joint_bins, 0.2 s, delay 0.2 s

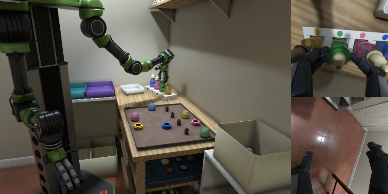R joints 14 -11 117 0 -103 0, 471 -320 829, 66 -17 -73, 71 -18 68, 126, tips 0 -75 146, 12 74 147, -12 74 147. L joints 70 40 65 -39 -96 -109, 229 831 932, 0 -1 -100, -86 51 -1, 46, tips 0 32 145, 12 -32 147, -12 -31 147. Torso joints 618. Base. Camera 994 -642 1350, -51 80 -32, 84 54 0

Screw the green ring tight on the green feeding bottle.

128 128 128 128 128 128 255 128 128 128 128 128 128 128 128 128 131 120 142 149 148 84 64 128 128 128 128 128 128 128 128 128 128 128 128 128
